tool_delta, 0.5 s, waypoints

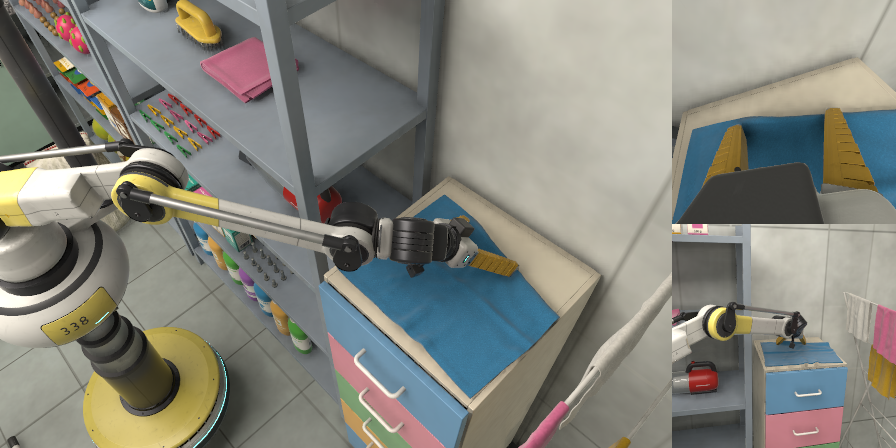R 234 895 650, 64 65 41, 54 -1 -84, 111. Camera 1927, -6 78 63, 100 8 0

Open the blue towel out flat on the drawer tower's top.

R503490507504501497499
